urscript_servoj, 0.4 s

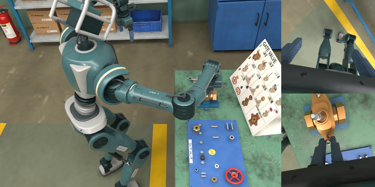R joints 102 64 -108 97 -81 72 -23, 487 -332 121, 11 15 -98, 80 -60 0, 12. L joints 111 48 -79 126 -63 102 -98, 314 161 286, 0 0 -100, 0 -100 0, 110. Torso joints 372. Base. Camera -250 -1054 1196, 31 62 -72, 84 -53 -9
servoj([1.7782, 1.1249, -1.8848, 1.6849, -1.4186, 1.2619, -0.4060]) # right
rq_move(227) # right
servoj([1.9306, 0.8383, -1.3786, 2.1973, -1.0981, 1.7887, -1.7050]) # left
rq_move(0) # left
set_torso([0.372])
set_base([0.000, 0.000, 0.0000])

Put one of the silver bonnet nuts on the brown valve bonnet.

servoj([1.7861, 1.1120, -1.9299, 1.6833, -1.4171, 1.2176, -0.4028]) # right
rq_move(255) # right
set_base([0.000, 0.000, -0.0002])
